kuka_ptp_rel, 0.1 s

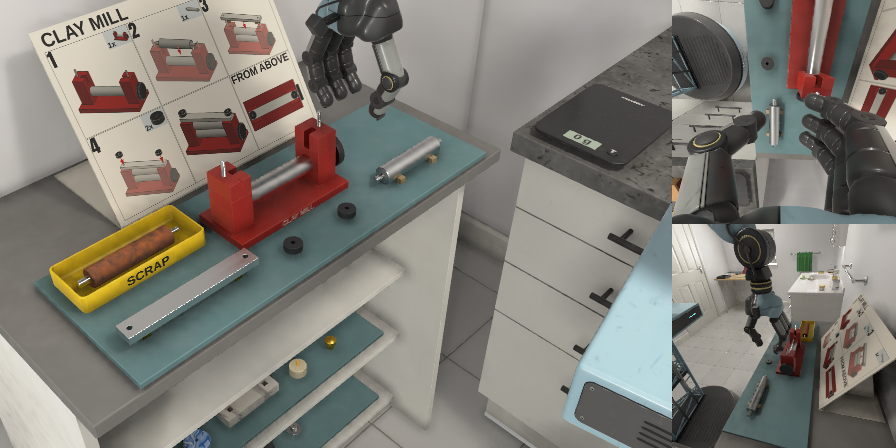R joints 12 22 2 115 -1 43 0, 625 -102 180, 0 0 -100, 99 -16 0, 49, tips 0 -37 176, 30 35 178, 0 35 178, -30 35 178. Torso joints 530. Camera 101 723 736, 44 -64 -63, -82 -57 1

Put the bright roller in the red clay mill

PTP_REL {A1 2.52, A2 0.36, A3 -0.01, A4 0.89, A5 0.21, A6 -1.36, A7 -2.68}
GRIP(48.3)
